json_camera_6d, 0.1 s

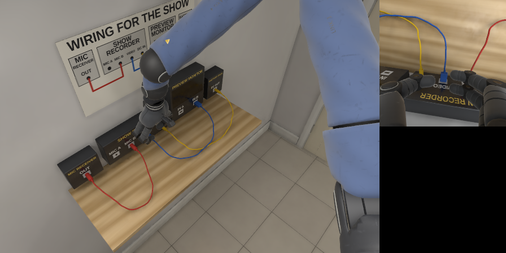R -135 22 969, -13 52 84, -67 58 -46, 29, tips 0 -27 158, 15 24 160, -15 25 160. Base. Camera 850, 0 -69 -72
{"arm": {"position": [-0.135, 0.022, 0.969], "rotation": [0.731, 0.625, -0.275, -0.670, 0.583, -0.459], "gripper": 0.029, "thumb": [0.000, -0.027, 0.158], "index": [0.015, 0.024, 0.160], "middle": [-0.015, 0.025, 0.160]}, "base": [0.000, 0.000, 0.000]}

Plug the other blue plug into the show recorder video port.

{"arm": {"position": [-0.122, 0.020, 0.958], "rotation": [0.732, 0.622, -0.278, -0.670, 0.584, -0.458], "gripper": 0.029, "thumb": [0.000, -0.027, 0.158], "index": [0.015, 0.024, 0.160], "middle": [-0.015, 0.025, 0.160]}, "base": [0.000, 0.000, 0.000]}
